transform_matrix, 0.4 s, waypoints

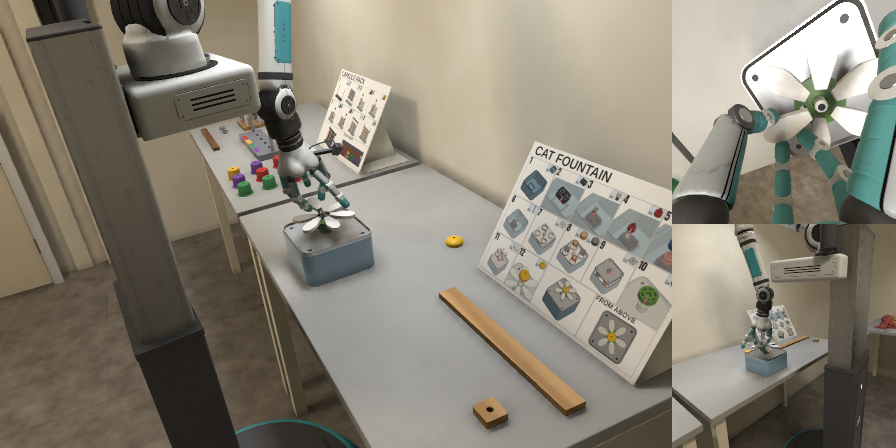R 320 134 156, 19 4 -98, -98 2 -19, 30, tips 0 -22 149, 112 -36 130, 14 19 149, -15 17 148, -86 -28 147. Base. Camera -122 -983 686, 36 82 -45, 87 -46 -14
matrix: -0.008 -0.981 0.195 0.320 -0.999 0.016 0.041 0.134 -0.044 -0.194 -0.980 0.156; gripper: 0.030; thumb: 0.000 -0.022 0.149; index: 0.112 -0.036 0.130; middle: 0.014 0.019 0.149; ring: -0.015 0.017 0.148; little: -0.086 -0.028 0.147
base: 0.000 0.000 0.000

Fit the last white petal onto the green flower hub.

matrix: -0.007 -0.981 0.194 0.320 -0.999 0.015 0.041 0.133 -0.043 -0.194 -0.980 0.153; gripper: 0.015; thumb: 0.000 -0.019 0.148; middle: 0.014 0.018 0.149; ring: -0.012 0.012 0.146; little: -0.086 -0.028 0.146
